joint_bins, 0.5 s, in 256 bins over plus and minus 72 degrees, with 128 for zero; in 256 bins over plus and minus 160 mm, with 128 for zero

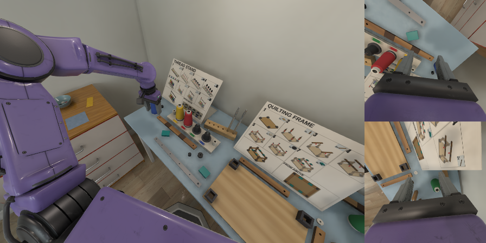R joints 135 101 70 101 42 139 -103, 383 -528 1059, 12 15 -98, 81 -59 0, 66. L joints 149 26 8 97 -14 -66 25, 520 320 981, 0 0 -100, 9 100 0, 58. Torso joints 731. Base. Camera 123 25 1443, 61 21 -76, 32 -95 0

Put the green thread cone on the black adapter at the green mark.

120 138 123 110 132 107 113 172 128 128 128 128 128 127 128 157 127 128 128 128
